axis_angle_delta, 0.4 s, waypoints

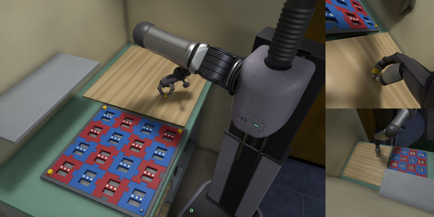R -57 -448 866, 7 -2 -100, 47 -88 5, 13, tips 13 27 104, 19 53 105, 6 52 104, -9 35 50. Base. Camera 662 146 1655, -55 -47 -69, -65 76 0

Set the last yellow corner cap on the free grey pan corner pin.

position: 7.3 -3.1 0.8; rotation: -0.06 -0.05 1.00 2.2; gripper: 0.0; thumb: 0.0 0.3 0.0; index: 0.0 -0.2 0.0; middle: 0.0 -0.1 0.0; ring: 0.0 0.0 0.0
base: 0.0 0.0 0.0
